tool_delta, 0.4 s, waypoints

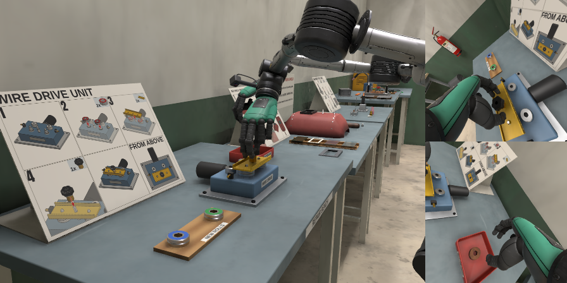R 125 180 1217, 0 100 0, -98 0 -20, 46, tips 15 16 125, 24 78 126, 6 77 126, -10 41 66, -21 39 59. L 101 215 922, 0 100 0, 44 0 90, 45, tips 15 -17 124, 24 -77 125, 6 -77 125, -10 -41 66, -21 -39 59. Base. Camera 319, 0 20 98, 100 0 0

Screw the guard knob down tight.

R500500500500500500501t500500500i500500500r500500500l500500499 L499501499500500501495t500497500i500504500m500504500r500500500l500500500 B500500500
